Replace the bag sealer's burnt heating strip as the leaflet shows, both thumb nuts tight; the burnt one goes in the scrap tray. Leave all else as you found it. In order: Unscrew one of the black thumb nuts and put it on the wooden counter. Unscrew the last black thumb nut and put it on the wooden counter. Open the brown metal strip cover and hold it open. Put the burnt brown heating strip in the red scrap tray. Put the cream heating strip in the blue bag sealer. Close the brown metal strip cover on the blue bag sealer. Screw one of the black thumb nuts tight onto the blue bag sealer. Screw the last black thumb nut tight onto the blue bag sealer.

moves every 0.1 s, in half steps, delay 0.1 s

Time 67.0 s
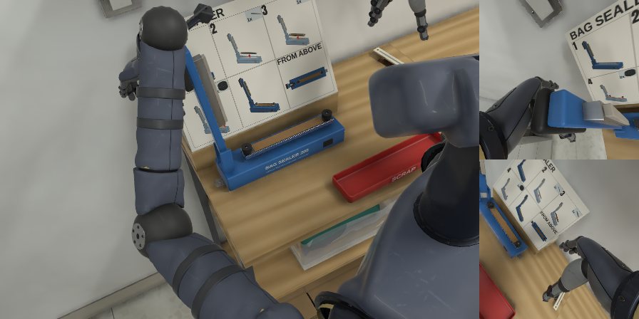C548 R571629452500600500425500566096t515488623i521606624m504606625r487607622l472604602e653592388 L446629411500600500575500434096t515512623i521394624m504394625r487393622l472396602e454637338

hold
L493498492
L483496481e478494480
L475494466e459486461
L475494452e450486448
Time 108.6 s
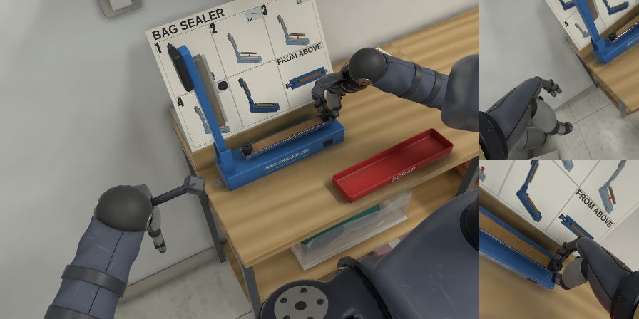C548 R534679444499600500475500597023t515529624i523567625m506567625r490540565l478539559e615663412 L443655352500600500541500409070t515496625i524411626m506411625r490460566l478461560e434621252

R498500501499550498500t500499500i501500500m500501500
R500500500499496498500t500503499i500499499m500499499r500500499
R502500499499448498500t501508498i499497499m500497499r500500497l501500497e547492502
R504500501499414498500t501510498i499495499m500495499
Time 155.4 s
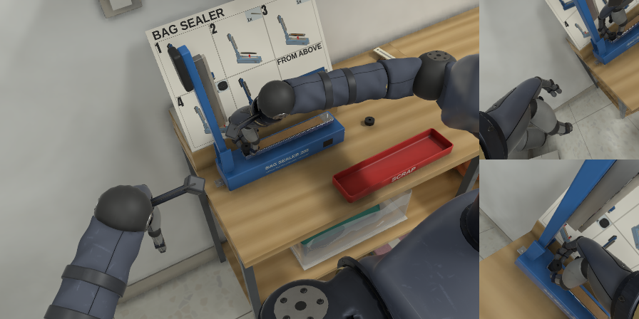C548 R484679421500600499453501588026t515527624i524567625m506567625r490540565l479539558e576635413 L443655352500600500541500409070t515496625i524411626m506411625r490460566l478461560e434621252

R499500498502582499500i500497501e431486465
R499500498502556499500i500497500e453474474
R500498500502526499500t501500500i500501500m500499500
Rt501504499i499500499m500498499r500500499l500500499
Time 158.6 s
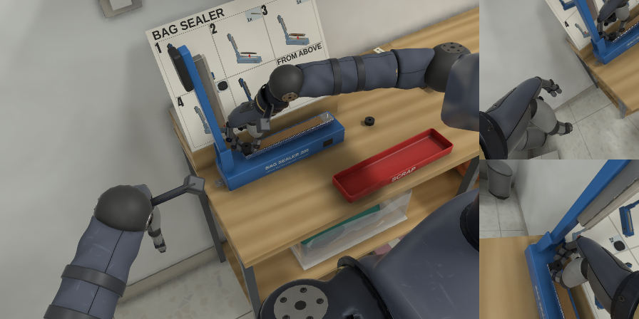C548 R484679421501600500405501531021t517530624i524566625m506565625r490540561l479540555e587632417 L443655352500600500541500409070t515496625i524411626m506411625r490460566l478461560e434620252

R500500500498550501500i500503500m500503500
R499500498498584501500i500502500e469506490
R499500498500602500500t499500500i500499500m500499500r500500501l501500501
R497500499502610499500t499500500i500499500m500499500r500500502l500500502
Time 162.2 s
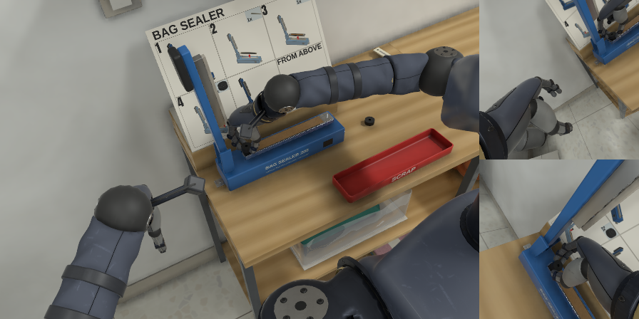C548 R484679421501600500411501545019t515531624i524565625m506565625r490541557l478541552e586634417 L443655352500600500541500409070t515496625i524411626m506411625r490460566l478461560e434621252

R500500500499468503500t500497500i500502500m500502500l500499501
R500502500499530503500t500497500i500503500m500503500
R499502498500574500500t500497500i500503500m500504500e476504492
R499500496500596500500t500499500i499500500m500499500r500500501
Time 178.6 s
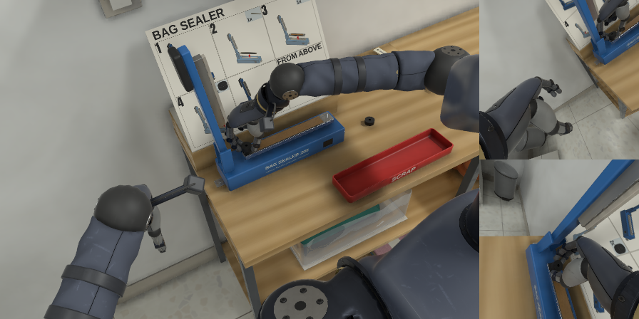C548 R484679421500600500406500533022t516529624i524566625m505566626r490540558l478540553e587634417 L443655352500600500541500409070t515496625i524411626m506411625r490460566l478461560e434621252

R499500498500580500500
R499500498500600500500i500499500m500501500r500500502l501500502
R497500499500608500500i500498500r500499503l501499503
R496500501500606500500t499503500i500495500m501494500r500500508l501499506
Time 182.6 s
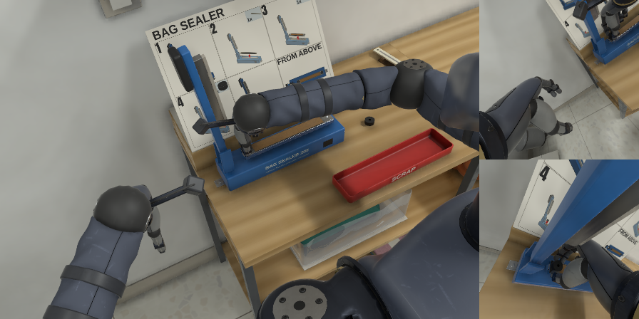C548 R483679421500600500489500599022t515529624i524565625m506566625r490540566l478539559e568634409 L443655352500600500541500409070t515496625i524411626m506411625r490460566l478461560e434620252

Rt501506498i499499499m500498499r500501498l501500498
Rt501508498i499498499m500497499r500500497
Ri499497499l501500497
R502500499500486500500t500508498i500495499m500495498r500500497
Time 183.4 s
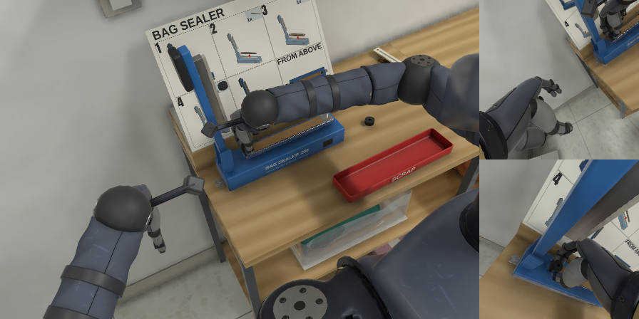C548 R483679421501600500459501591019t515531623i524564625m506565625r490540561l479540555e572633411 L443655352500600500541500409070t515496625i524411626m506411625r490460566l478461560e434620252

R502500499498394501500t501509498r500501497l500501498
R500500500499402503500t500505499i499498499m500497499r500500499l500500499e551500518
R501498502499420503500t500501500i500499500m500499500r500500501l500500501
R500498500499458503500t500499500i500502500m500501500
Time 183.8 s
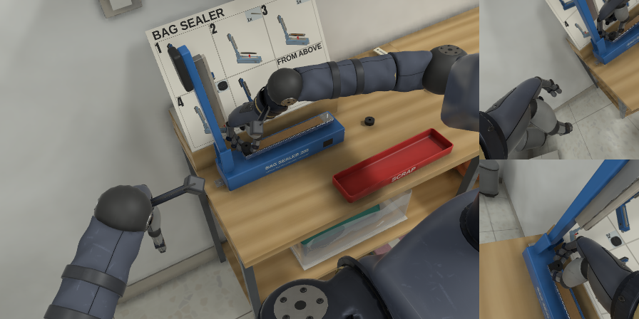C548 R484679421501600501405501533020t515530624i524565625m506565625r490540559l479540553e587633417 L443655352500600500541500409070t515496625i524411626m506411625r490460566l478461560e434620252

R500500500499512503500t500497500i500503500m500503500
R500502500500558500500i500503500m500503500
R499500498499586498500
R497500499500602500500i500499500m500499500r500500502l500500502
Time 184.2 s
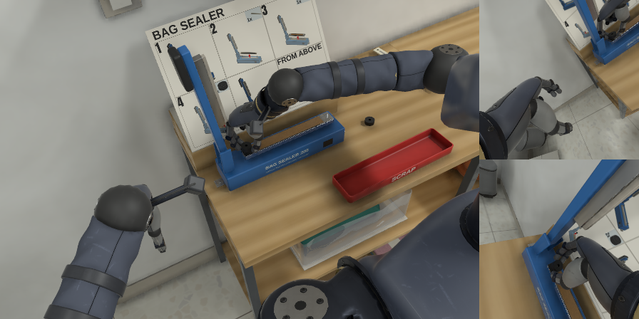C548 R484679421501600499421501561026t515527624i524568625m506568625r490540560l478540555e583633416 L443655352500600500541500409070t515496625i524411626m506411625r490460566l478461560e434620252

R497500499502608499500i500499500m500499500
R497498499502604499500t500503501i500497501m500496501r500500506l501499505
R499498498502586499500i500497501
R500498500502550499500t500501500i499500500m500499500
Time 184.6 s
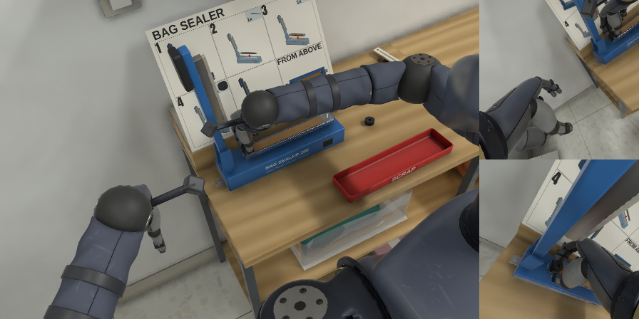C548 R483679421500600500482500598022t515529625i524566626m506566626r490540565l479539559e568633409 L443655352500600500541500409070t515496625i524411626m506411625r490460566l478461560e434620252

R502498499502494499500t501504498i499499499m500498498r500501499l500500499e501494502
R502500499499446498500t501508497i499497498m500496497r500500497l500500497e540492524
R504500501499414498500t501509498m500495498
R503498501500398500500i500496499r500500497l501500497
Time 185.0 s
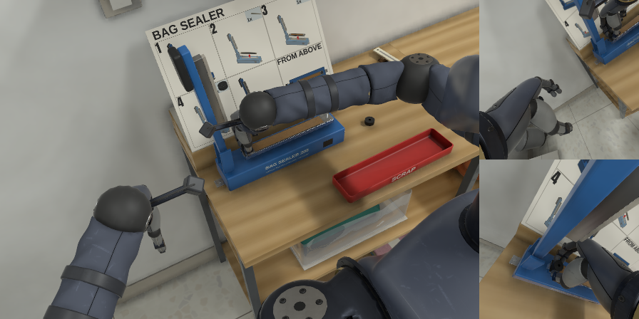C548 R483679420501600500454501589020t515531623i523565625m506566625r490540564l479539557e575632413 L443655352500600500541500409070t515496625i524411626m506411625r490460566l478461560e434621252

R503498501499392503500t500508498r500500497e574506529
R503500501499398503500t500508498i500496500m500494499l501501498e556496521
R501500502501418502500i499495499r500500497l500500498
R501498502501440502500t500509498m500493498l500500498
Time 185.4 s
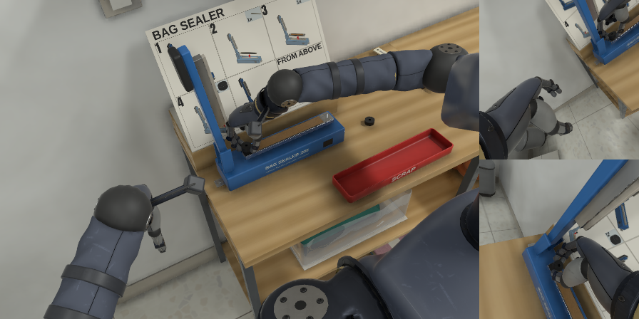C548 R484679421501600501406500535019t515531624i524564625m507566626r491540561l479539555e587633417 L443655352500600500541500409070t515496625i524411626m506411625r490460566l478461560e434620252

R501498502498468501500
Rr499501497l500501498
R500500500t500507498i500497499m499495498
Ri500498499m499496498
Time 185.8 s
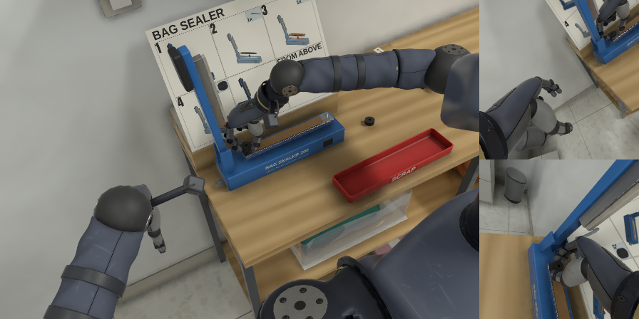C548 R484679421500600500402500522019t515530624i523564625m507565625r490540558l479540552e587634417 L443655352500600500541500409070t515496625i524411626m506411625r490460566l478461560e434620252

R500498500i500498500r500501499l500501499
R500490500m500496499r500502499
R500484500
R500482500
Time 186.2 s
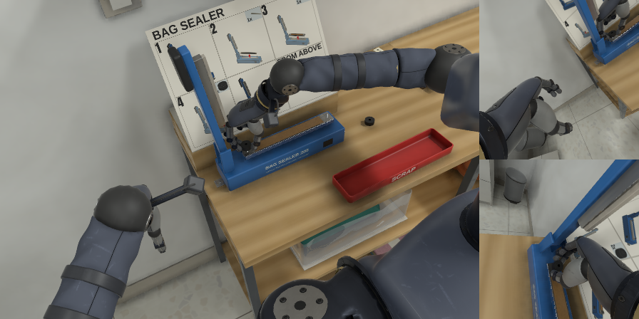C548 R484677421500600500402500522020t515531624i524564625m506566626r490542556l478541551e587633417 L443655352500600500541500409070t515496625i524411626m506411625r490460566l478461560e434620252

R499484498
hold
hold
hold
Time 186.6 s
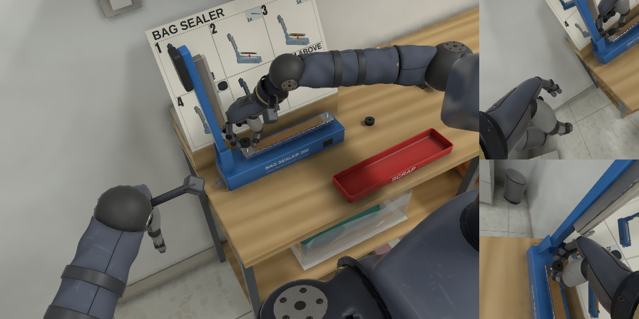C548 R483675421500600500402500522020t515531624i524564625m506566626r490542556l478541551e587632417 L443655352500600500541500409070t515496625i524411626m506411625r490460566l478461560e434620252

R516496490e517492505
R530494477500504500500e530490508
R532496463500516500500e524490507
R527500455500528500500e514492504
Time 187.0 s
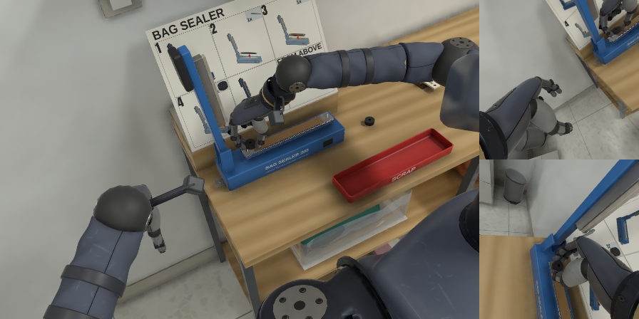C548 R488674416500600500404500527020t515531624i524564625m506566626r490542556l478541551e592630419 L443655352500600500541500409070t515496625i524411626m506411625r490460566l478461560e434620252

R520500453500532500500t500508498i499496499m500494498l500501500e503488501
R516500454499532498500t500509498
R516502454499534498500i499495499r500501499
R516504454500534500500
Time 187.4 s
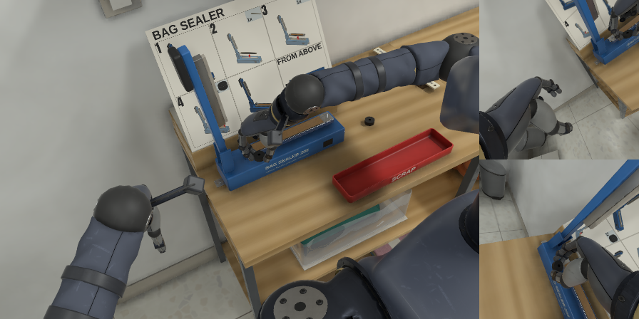C548 R492675407500600500412500547019t515531624i523564625m506565626r490542556l478542551e592629419 L443655352500600500541500409070t515496625i524411626m506411625r490460566l478461560e434621252

R515510457500534500500
R514522461500534500500i500497499
R511548471500532500500t500508498
R506570481499530498500t500506498i500498499m500496498
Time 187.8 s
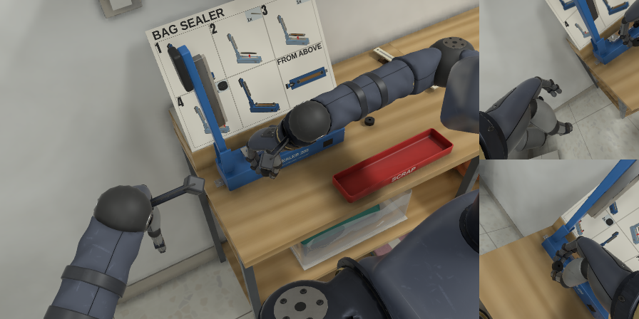C548 R495680397500600500429500570019t515530624i524563625m506565626r490543556l478542551e586632417 L443655352500600500541500409070t515496625i524411626m506411625r490460566l478461560e434621252

R504574492499526498500t499505499i499499500m500497499r500500501e477536489
R502566499500520500500l501499501
R501546502500512500500t500506499m500496499
R500530500i500498499
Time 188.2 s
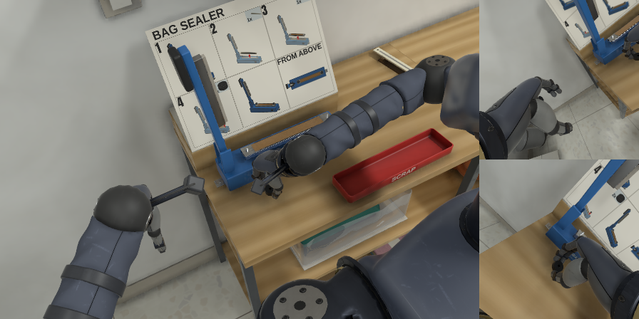C548 R495694397500600500440500580020t514530624i523564626m506566626r490543557l478541552e582639415 L443655352500600500541500409070t515496625i524411626m506411625r490460566l478461560e434620252

R501520502500502500500
R501516502t500505499
R500508500m500496499r500499501
hold
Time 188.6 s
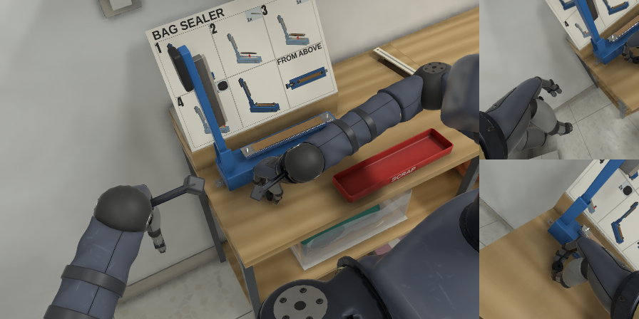C548 R495698397500600500441500581020t514530624i524564625m506565626r490543557l479541552e582641415 L443655352500600500541500409070t515496625i524411626m506411625r490460566l478461560e434620252

Rt501506498
hold
Rt501504499i500499500m500497499
Rt500501500m500499500
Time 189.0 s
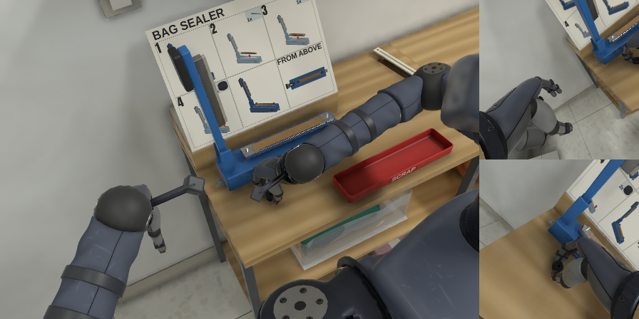C548 R495698397500600500441500581020t515530624i524564625m506566626r490542558l479541552e582641414 L443655352500600500541500409070t515496625i524411626m506411625r490460566l478461560e434620252

Rt499499500i500501500m500501500
Rt499498500i500502500m500502500
Rt500497500i500504500m500504500
Rt500496500i500505500m500505500
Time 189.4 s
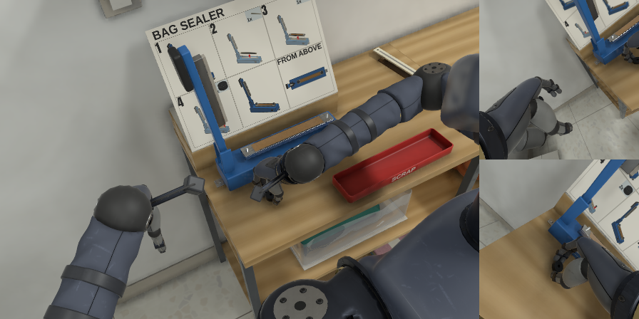C548 R495698397500600500441500581024t514528624i524565625m506567626r490542558l479541552e582641414 L443655352500600500541500409070t515496625i524411626m506411625r490460566l478461560e434620252

Rt500494500i500505500m500505500r500500502l500499503
Rt500495500i500504500m500503499l500499504
Rr500498506l500499503
Rt501499500r500499505
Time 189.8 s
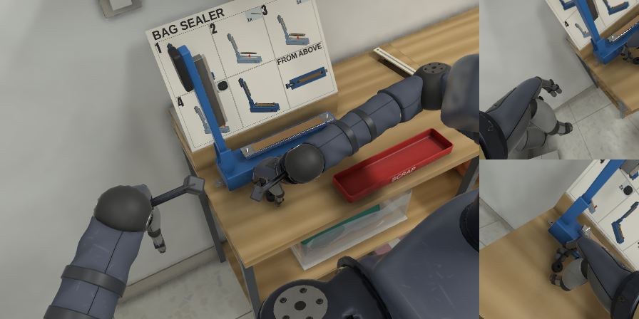C548 R495698397500600500441500581035t514522624i524571625m506572625r490541560l478540556e582641414 L443655352500600500541500409070t515496625i524411626m506411625r490460566l478461560e434620252

R500498500r500499505l500500502
R500482500
R503460501
R508434504r500500501l500500502e507462508
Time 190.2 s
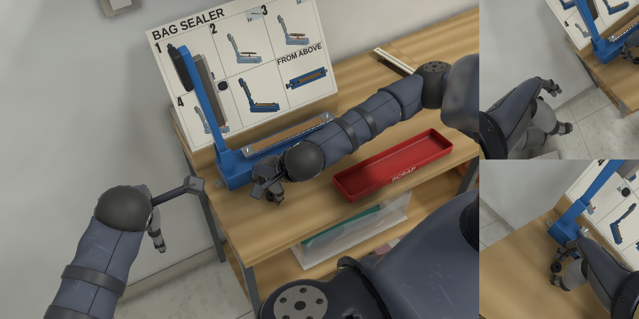C548 R495693397500600500441500581035t515522624i524571625m506572625r490540565l478540557e582639415 L443655352500600500541500409070t515496625i524411626m506411625r490460566l478461560e434620252

R517414507e515446512
R531406515
R544412523500502500500i500501500l501499501 L503498503
R563430535500504500500 L519498512
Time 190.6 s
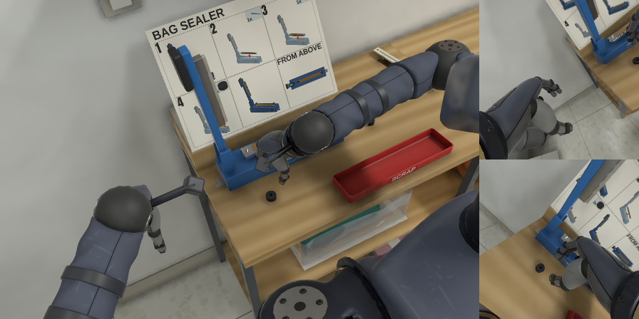C548 R502674400500600500442500581036t515522624i524572625m506572625r490540566l478540559e588628418 L443655352500600500541500409070t515496625i524411626m506411625r490460566l478461560e434621253

R577454545499504498500t500499500 L538498525
R586470552499506498500e593480512 L566498543
R589480554500506500500e602484507 L585498555
R588488552500506500500 L591500559
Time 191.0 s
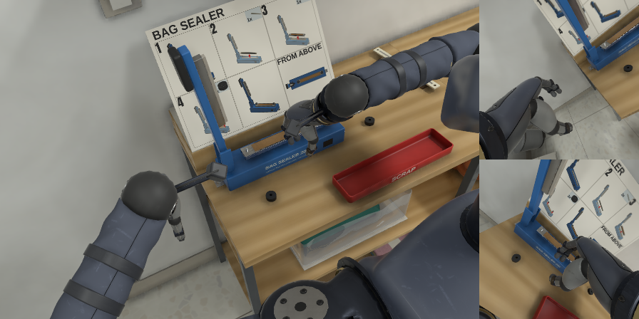C548 R520666410500600500445500584037t515521624i524572625m506572625r490540566l479539560e609624421 L456655360500600500541500409070t515496625i524411626m506411625r490460566l478461560e427628270

R588490552499506498500i500501500m500501500 L591500559
R589490554499506498500 L591496561e494530663
R589488556500506500500t500499500 L592496563e513512663
R594488556500506500500 L592498563e524486648
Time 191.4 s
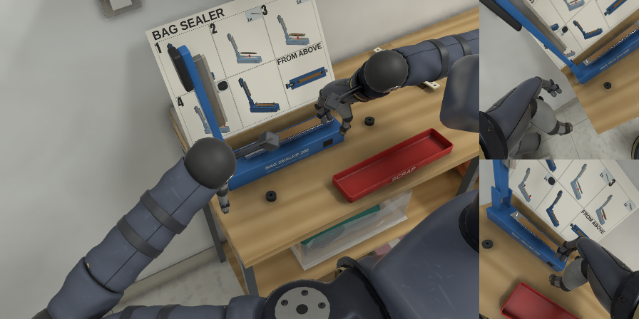C548 R539664422500600500449500586038t515521624i524573625m507573625r490540566l479539560e631624417 L476655374500600500541500409070t515496625i524411626m506411625r490460566l478461560e425635305

R594488556500506500500 L595500564t500499500e531458631
R592488557500506500500 L587502567t500495500i500502500m500503500l501500499e538442616
R591488555500508500500m500501500 L578504572t500498500l501500500e548442602
R588488552500508500500 L566510581t500492500i500504500m500505500l501500499e551466590
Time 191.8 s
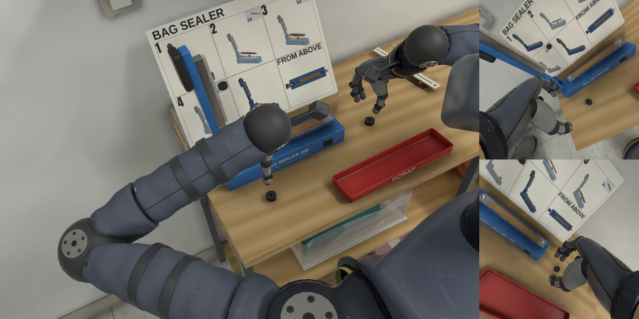C548 R560662434500600500453500588038t515520624i524573625m507573625r490540566l479539560e652624408 L495655388500600500541500409065t515493625i524412626m506413625r490460566l479461559e434624331

R586488551500506500500t500499500i500501500 L556516588t500498500r500500501l500499500e554492583
R580490548499506498500 L543524593t500494500i500503500m500503500r500499500e552508571
R571490545 L532526599t501484499i499508500m500508499r500499498l500500498e548512559
R552492533500504500500 L523528602t500499500i500501500m500501500r500499500l500501500e548514553
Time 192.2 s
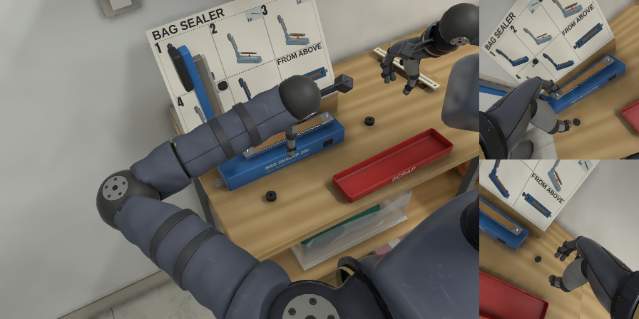C548 R578659444500600500457501590040t515520624i524574625m507574625r490540566l479539560e665625399 L506660409500600499541500409054t516486625i524417626m506417625r490459565l479460559e446624348

R533494520 L517530602t500488499i500507500m500507499r500500499l500500499e546518547
R516496509 L510534588t499505500i501501500m500501501r500501501l500500501e539516537
L504542571t499502500i500503500
L500548549
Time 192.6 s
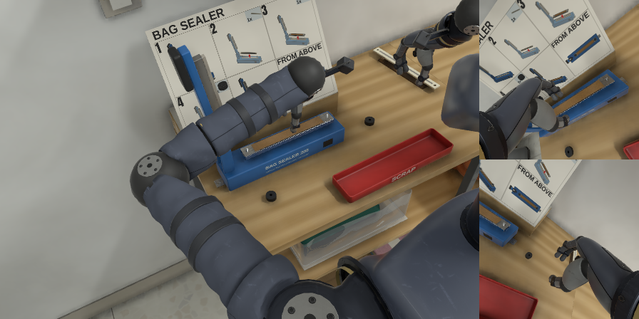C548 R582658447500600500458500591040t515520624i524574625m507574625r490540566l479539560e667625396 L509667428500600499541499409046t515483624i524421626m506421625r490460565l478461559e455627356

L496550531t500502500r500500501
L493542517m500501500
L496530508
L499518503
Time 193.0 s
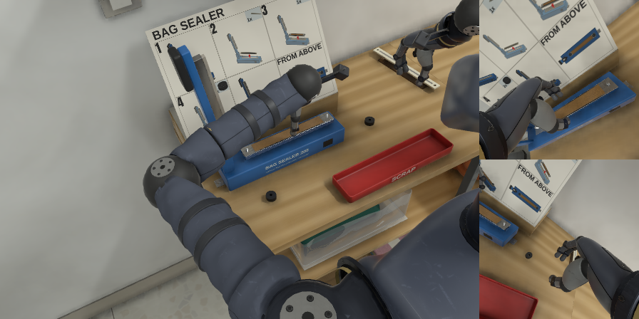C548 R582658447500600500458500591040t515520624i524574625m507574625r490540566l479539560e667625397 L508676433500600500541500409048t515484624i524422626m506422626r490460566l478461559e457632357

L500508500
hold
hold
hold
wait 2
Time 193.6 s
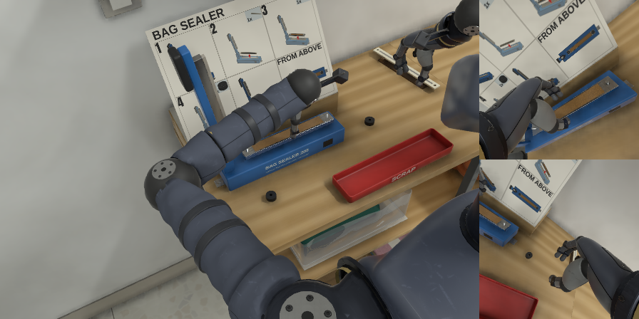C548 R582658447500600500458500591040t515520624i524574625m507574625r490540566l479539560e667625397 L509677433500600500541500409048t515484624i524422626m506422626r490460566l478461559e457633357

hold
R497500499
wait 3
L500510500500498500500i500501500
L500520500m500501500
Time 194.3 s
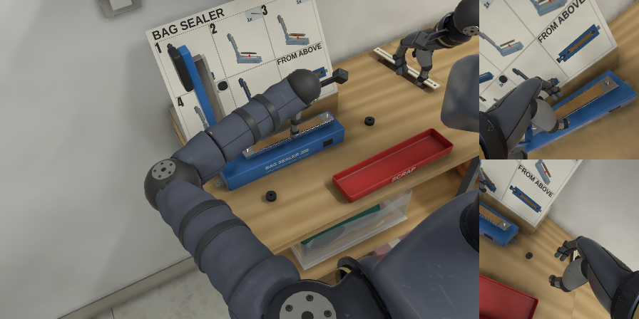C548 R582658447500600500458500591040t515520624i524574625m507574625r490540566l479539560e667625397 L509677433500600500541500409048t515484624i524422626m506422626r490460566l478461559e457633357

L500524500500498500500t500495500i500503500m500503499r500500499
L500520500t500497500r499500500
L500516500t500496500r500500499
L500514500t500501500r500500501
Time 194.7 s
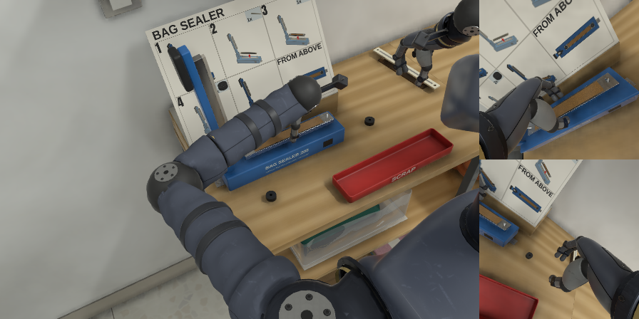C548 R582659447500600500458500591040t515520624i524574625m507574625r490540566l479539560e667625397 L508682433500600500542500409042t515481624i523424626m506424625r490460566l478461559e457636357

Lt500501500
Lt500501500
L500500500t500496500i500505500m500503501
Lt500495500i500506500m500504501
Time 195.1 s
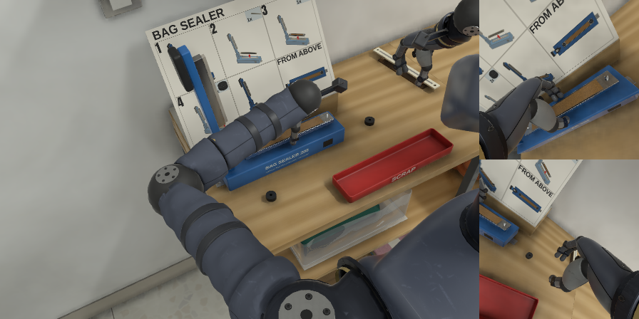C548 R582659447500600500458500591040t515520624i524574625m507574625r490540566l479539560e667625397 L508683433500600500542500409042t515482624i523425626m506425625r490460567l478461559e457637357

Li500506500m500504500r500500499
Lt500496500i500506500m500506500
Lt500496500i500506500m500506500
Lt500496500i500506500
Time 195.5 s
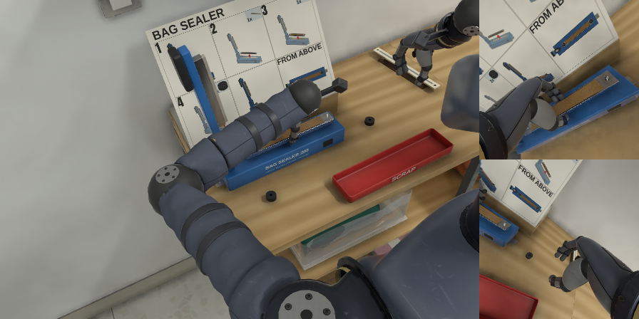C548 R582658447500600500458500591040t515520624i524574625m507574625r490540566l479539560e667625397 L509683433500600500542500409031t515477624i524432626m506431625r490460566l478461559e457637357

Lt500501500i500501500m500506500
Lt500496499i500503499m500502499
Lt501491498i499505498m500503498r500500498l501500499
Lt501486497i499506498m500503498r500500497l501500497
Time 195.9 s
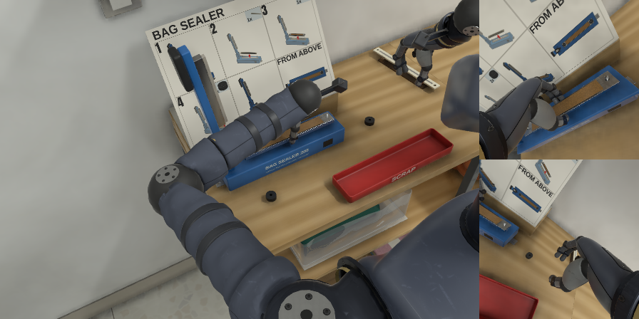C548 R582659447500600500458500591040t515520624i524574625m507574625r490540566l479539560e667625397 L508683433500600500542500409028t515477624i524434626m506434625r490460566l479461559e457637357

Lm500504498
Li499506498m500505498r500500497
Lr500500497l501500498
Ll501499498
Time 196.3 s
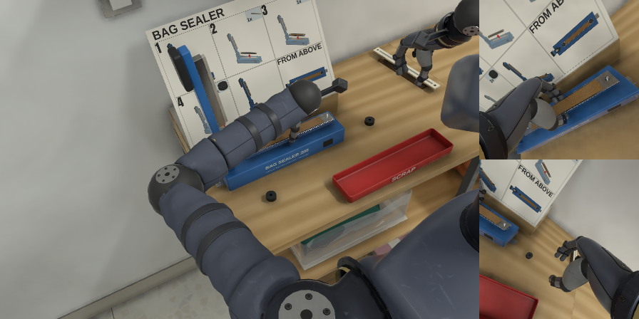C548 R582658447500600500458500591040t515520624i524574625m507574625r490540566l479539560e667625397 L509684433500600500542500409027t515476624i523434625m506434625r490460562l479461556e457637357

Lr500500497l500500498
L499498498l500500498
L499490498r500499497l500500498
L500482500
L502476499
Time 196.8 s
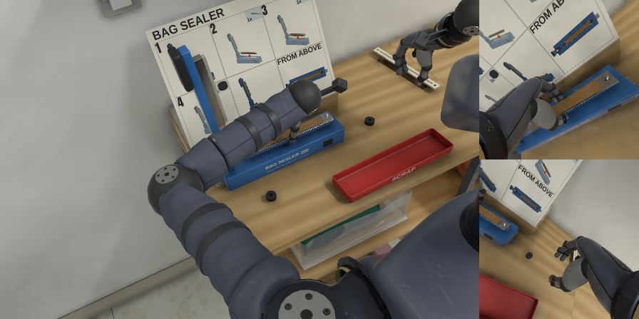C548 R582659447500600500458500591040t515520624i524574625m507574625r490540566l479539560e667625397 L508682433500600500542500409027t515476624i523434625m506434625r490460558l479460553e457636357

L502474499r499499498l500499499e498482501
L500478500e498482501
L500484500
L500490500r500498499l500499499
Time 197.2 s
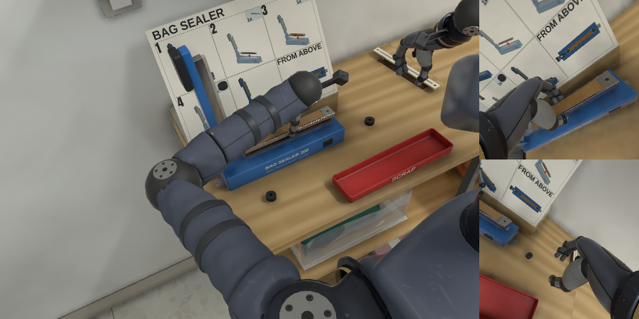C548 R582659447500600500458500591040t515520624i524574625m507574625r490540566l479539560e667625397 L509678433500600500542500409027t515476624i523434625m506434625r490459557l478459552e457633358

hold
L500496500
hold
hold
